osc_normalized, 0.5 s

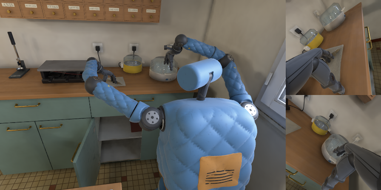R 583 39 1063, 0 0 -100, 100 0 0, 96, tips 17 -13 122, 29 106 124, 6 107 125, -18 107 121. L 655 456 895, 3 -2 -100, -65 76 -4, 92, tips 17 8 123, 29 -102 124, 6 -99 125, -18 -103 121. Camera -451 408 1462, 84 -16 -51, -16 -99 5

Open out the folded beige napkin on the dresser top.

[0.000, 0.000, 0.000, 0.000, 0.000, 0.000, -1.00, 0.000, 0.000, 0.000, 0.000, 0.000, 0.000, 0.000, 0.000, 0.000, 0.000, 0.000, 0.000, 0.019, -0.021, 0.003, -0.004, 0.002, -0.001, -0.96, 0.000, 0.000, 0.000, 0.000, 0.000, 0.000, 0.000, -0.024, -0.004, 0.000, 0.000, 0.000]
